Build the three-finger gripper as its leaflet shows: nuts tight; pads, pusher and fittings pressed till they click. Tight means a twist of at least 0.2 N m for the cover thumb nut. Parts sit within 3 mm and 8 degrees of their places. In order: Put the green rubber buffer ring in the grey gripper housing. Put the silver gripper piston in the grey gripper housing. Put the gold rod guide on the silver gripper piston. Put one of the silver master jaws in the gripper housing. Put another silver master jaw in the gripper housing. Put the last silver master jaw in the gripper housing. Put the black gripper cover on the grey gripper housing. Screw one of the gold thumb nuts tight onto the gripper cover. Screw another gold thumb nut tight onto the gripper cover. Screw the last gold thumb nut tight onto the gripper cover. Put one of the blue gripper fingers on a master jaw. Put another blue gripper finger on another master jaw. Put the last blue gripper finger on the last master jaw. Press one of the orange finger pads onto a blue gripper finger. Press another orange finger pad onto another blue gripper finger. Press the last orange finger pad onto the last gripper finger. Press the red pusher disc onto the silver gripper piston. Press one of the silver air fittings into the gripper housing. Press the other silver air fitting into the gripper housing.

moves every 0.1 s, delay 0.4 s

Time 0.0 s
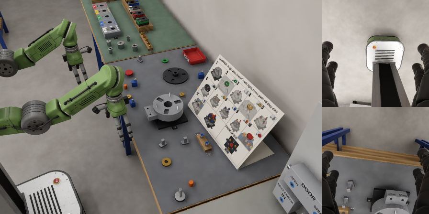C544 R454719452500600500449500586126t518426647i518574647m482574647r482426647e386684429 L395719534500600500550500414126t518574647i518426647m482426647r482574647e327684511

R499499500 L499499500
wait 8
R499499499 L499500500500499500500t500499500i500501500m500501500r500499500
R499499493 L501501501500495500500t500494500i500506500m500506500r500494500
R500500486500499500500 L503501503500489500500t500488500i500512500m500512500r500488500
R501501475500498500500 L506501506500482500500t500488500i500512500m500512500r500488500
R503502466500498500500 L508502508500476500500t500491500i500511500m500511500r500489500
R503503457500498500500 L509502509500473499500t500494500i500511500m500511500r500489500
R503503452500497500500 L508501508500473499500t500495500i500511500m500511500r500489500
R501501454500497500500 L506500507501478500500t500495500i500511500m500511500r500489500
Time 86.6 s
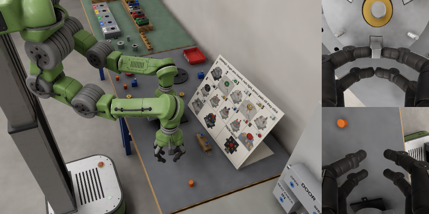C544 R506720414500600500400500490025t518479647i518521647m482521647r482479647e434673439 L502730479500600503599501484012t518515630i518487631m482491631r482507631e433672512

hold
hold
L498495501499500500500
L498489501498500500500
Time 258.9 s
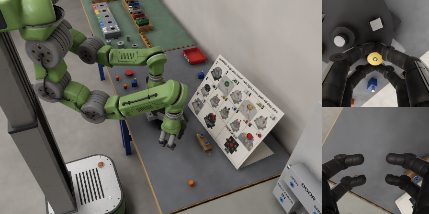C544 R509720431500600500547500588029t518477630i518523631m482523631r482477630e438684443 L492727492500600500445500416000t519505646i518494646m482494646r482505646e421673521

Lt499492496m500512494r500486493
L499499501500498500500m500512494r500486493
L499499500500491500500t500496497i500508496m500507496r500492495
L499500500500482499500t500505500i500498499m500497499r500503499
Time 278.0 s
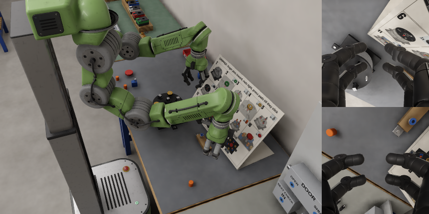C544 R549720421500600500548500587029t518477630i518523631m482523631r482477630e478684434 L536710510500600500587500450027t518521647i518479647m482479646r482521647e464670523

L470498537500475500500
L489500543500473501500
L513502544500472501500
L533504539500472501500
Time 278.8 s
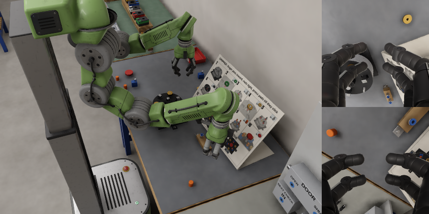C544 R549720421500600500548500587029t518477630i518523631m482523631r482477630e479684434 L526710532500600499600500507027t518521647i518479647m482479646r482521647e452674531

L518540511500484498500
L509541507500488498500
L503536503500492498500
L500528501500495498500
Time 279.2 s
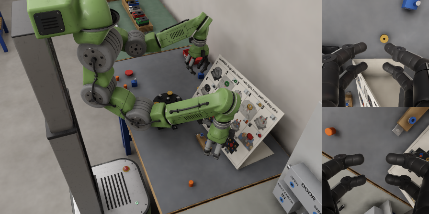C544 R550720421500600500548500587029t518477630i518523631m482523631r482477630e479684434 L543717542499600500591501542027t518521647i518479647m482479646r482521647e468674536

L498519500
L498509500501499499500
hold
L499500500
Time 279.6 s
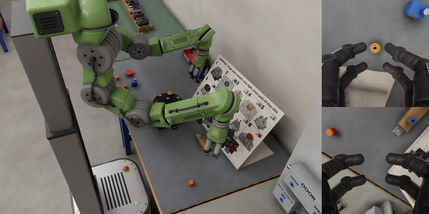C544 R550720421500600500548500587029t518477630i518523631m482523631r482477630e478684434 L547732545499600499584501554027t518521647i518479647m482479646r482521647e471679537

hold
L499500500
L499502498
L500505496
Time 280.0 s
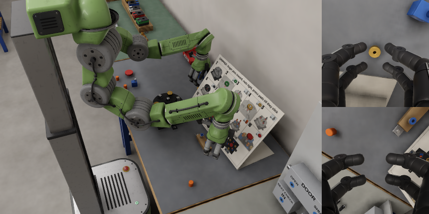C544 R550720421500600500548500587029t518477630i518523631m482523631r482477630e478684434 L547737545500600500582500557027t518521647i518479647m482479646r482521647e470681537

L501511495499500500500
L501515497
L500516498
L500514499
L499510500
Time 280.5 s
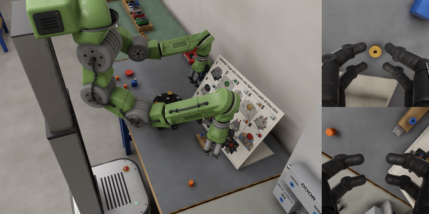C544 R550720421500600500548500587029t518477630i518523631m482523631r482477630e478684434 L547738544500600500582500557027t518521647i518479647m482479646r482521647e470681537

L498507501
L498504501
hold
hold
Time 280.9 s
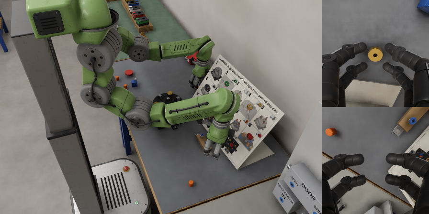C544 R550720421500600500548500587029t518477630i518523631m482523631r482477630e478684434 L548745542499600499583501557027t518521647i518479647m482479646r482521647e471681536

hold
hold
hold
L499499500
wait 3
Lt500495500i500505500m500505500r500495500
hold
Lt500495500r500495500
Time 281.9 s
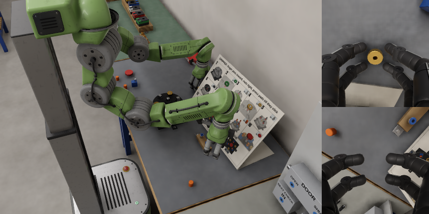C544 R550720421500600500548500587029t518477630i518523631m482523631r482477630e478684434 L548747543500600499582501557027t518521647i518479647m482479646r482521647e471682536

Lt500495500i500505500m500505500r500495500
Lt500495500i500505500m500505500r500495500
Lt500495500i500505500m500505500r500495500
Lt500495500i500505500m500505500r500495500
Lt500495500i500505500m500505500r500495500
